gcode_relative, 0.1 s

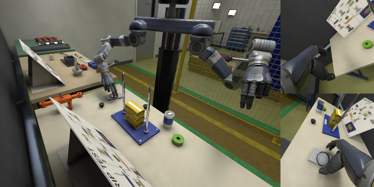R 345 -263 49, -13 11 -98, 69 73 -1, 80, tips 15 -1 125, 24 94 125, 6 94 125, -10 40 66, -22 39 59. L 472 421 252, 29 15 -94, -92 31 -23, 73, tips 15 -3 125, 24 -90 125, 6 -91 125, -10 -40 66, -22 -39 60. Base. Camera 1007 198 517, -80 -31 -51, -39 92 5

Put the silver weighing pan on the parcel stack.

T1 G91 G1 X-0.4 Y0.9 Z-9.4 A0.0 B0.0 C0.0 S79.4
T2 G91 G1 X0.0 Y0.0 Z0.0 A0.0 B0.0 C0.0 S72.5
